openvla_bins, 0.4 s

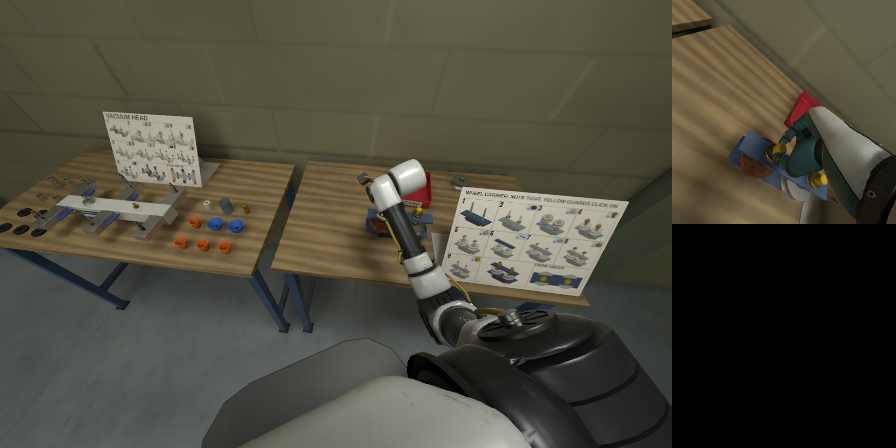R 165 -65 760, 0 64 77, 11 -76 64, 4, tips 16 33 124, 15 61 126, 7 44 65, -10 42 57, -22 42 52. Base. Head -22 50. Camera 692, 0 -64 -77

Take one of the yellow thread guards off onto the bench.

128 119 118 128 128 128 0 128 128 128 128 128 128 128 128 128 128 128 128 128 128 128 128 128 128 128 128
